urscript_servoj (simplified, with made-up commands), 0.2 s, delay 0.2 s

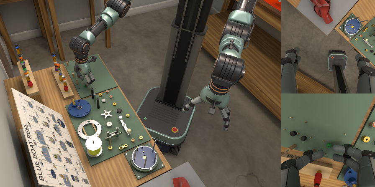R joints 14 18 69 17 -84 -78, 487 -378 39, 0 0 -100, 32 95 0, 17, tips 0 -18 130, 12 17 130, -12 17 131. L joints 55 0 57 0 -111 90, 656 237 312, 0 0 -100, 0 -100 0, 126, tips 0 75 145, 12 -74 147, -12 -74 147. Torso joints 880. Base. Camera 1242 185 1007, -63 -21 -75, -39 92 7
right: servoj([0.2512, 0.3093, 1.2105, 0.3018, -1.4747, -1.3568])
right: rq_move(220)
right: set_thumb([0.000, -0.018, 0.130])
right: set_index([0.012, 0.017, 0.130])
right: set_middle([-0.012, 0.017, 0.131])
left: servoj([0.9520, -0.0008, 0.9941, -0.0021, -1.9450, 1.5700])
left: rq_move(0)
left: set_thumb([0.000, 0.075, 0.145])
left: set_index([0.012, -0.074, 0.147])
left: set_middle([-0.012, -0.074, 0.147])
set_torso([0.880])
set_base([0.000, 0.000, 0.0000])

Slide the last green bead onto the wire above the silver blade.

right: servoj([0.2855, 0.2808, 1.0497, 0.2763, -1.3495, -1.3899])
right: rq_move(219)
right: set_thumb([0.000, -0.017, 0.130])
right: set_index([0.012, 0.018, 0.130])
right: set_middle([-0.012, 0.016, 0.131])
left: servoj([0.9510, -0.0008, 0.9959, -0.0021, -1.9458, 1.5700])
